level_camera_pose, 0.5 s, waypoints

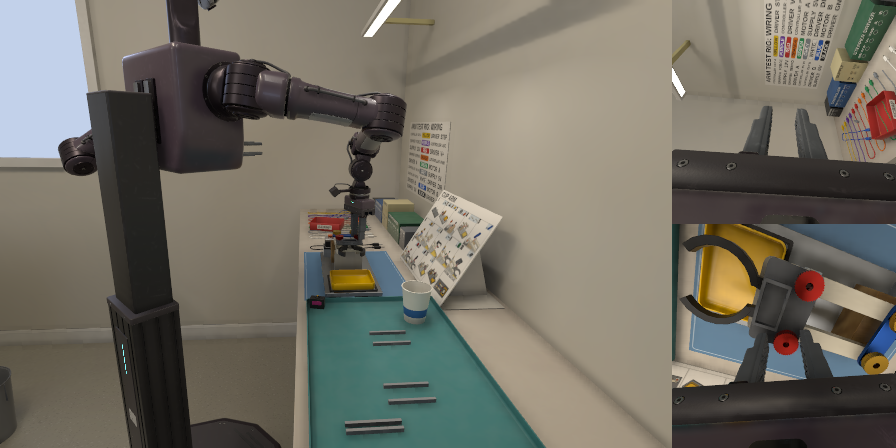R 76 339 1146, -1 100 0, -48 0 88, 32. L -292 91 1432, 89 -1 46, 0 100 0, 24. Base. Camera 1349, 0 26 97, 100 -2 0
R519585537499600500452500588032 L427523608589499546500600500024 B500500500

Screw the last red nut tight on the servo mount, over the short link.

R519585537500600500403500524032
